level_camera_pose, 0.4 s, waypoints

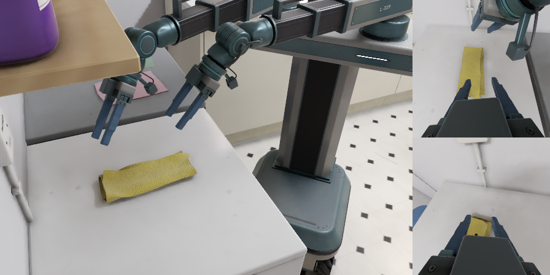R -247 539 708, -37 75 -54, -58 26 77, 48. L -76 540 788, -59 76 -28, -50 -7 86, 48. Camera 675, 0 61 80, 100 0 0
R438635427463575446442526577048 L481635447441576472450493586048

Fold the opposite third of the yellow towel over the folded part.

R438634427463576446442526577048 L481634447442576472450493586048
